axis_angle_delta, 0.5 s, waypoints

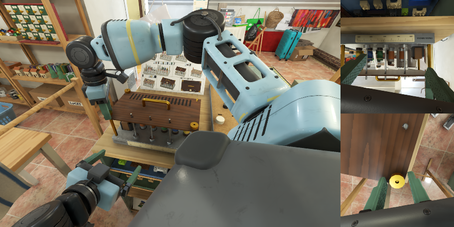R 570 -265 1005, -1 0 -100, -76 65 1, 39. L 411 -170 954, 33 -83 -45, 94 26 20, 110. Base. Head -55 40. Camera 159 -70 1331, 44 -63 -64, -82 -57 0

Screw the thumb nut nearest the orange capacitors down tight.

right position: 0.0 0.0 0.0; rotation: -0.05 -0.06 -1.00 0.2; gripper: 3.6
base: 0.0 0.0 0.0
head: 0.1 0.0
